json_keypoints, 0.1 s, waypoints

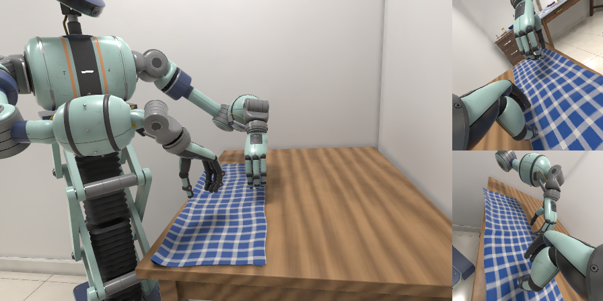R 513 134 837, -1 -2 -100, -14 99 -2, 40, tips 15 19 124, 21 74 125, 4 74 125, -13 74 122. L 481 326 801, -4 1 -100, -77 64 4, 40, tips 15 -20 125, 21 -74 125, 4 -74 126, -12 -74 122. Camera 1162 -198 1117, -81 53 -25, 56 83 -8
{"right": {"points": [513.9, 135.9, 956.9, 517.2, 104.4, 837.4, 509.2, 163.4, 836.4], "thumb": [15.4, 19.2, 124.3], "index": [21.2, 73.6, 125.4], "middle": [3.8, 74.0, 125.4], "ring": [-12.6, 74.2, 121.6]}, "left": {"points": [486.2, 324.2, 921.2, 458.3, 344.7, 802.5, 504.1, 306.7, 800.2], "thumb": [15.1, -19.6, 124.5], "index": [20.9, -74.1, 125.4], "middle": [4.1, -74.2, 125.7], "ring": [-12.4, -74.3, 121.7]}}

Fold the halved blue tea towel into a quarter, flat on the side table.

{"right": {"points": [457.1, 154.7, 947.2, 469.3, 125.5, 827.7, 444.9, 180.1, 826.8], "thumb": [15.2, 18.9, 124.3], "middle": [4.1, 74.8, 125.3]}, "left": {"points": [485.7, 323.7, 921.1, 457.4, 345.0, 802.6, 503.5, 307.2, 799.8], "thumb": [15.1, -19.0, 124.4], "index": [20.9, -74.6, 125.6], "middle": [4.1, -74.4, 125.6], "ring": [-12.4, -74.6, 121.5]}}
